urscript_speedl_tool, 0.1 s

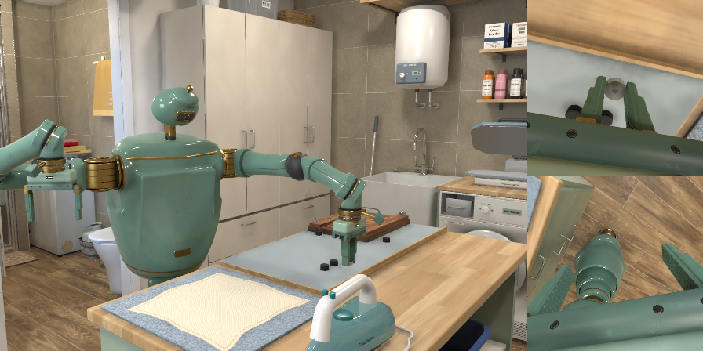R -554 285 1239, 0 100 0, -100 0 -10, 110. L 243 438 1324, 0 100 0, -65 0 -76, 24. Base. Camera 497, 0 14 99, 100 0 0

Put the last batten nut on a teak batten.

speedl(in_tool([0.000, 0.000, 0.000, 0.00, 0.00, 0.00]), a=5) # right
rq_move(0) # right
speedl(in_tool([-0.035, -0.037, -0.022, 0.00, 0.00, -0.17]), a=5) # left
rq_move(255) # left
set_base([0.000, 0.000, 0.00])
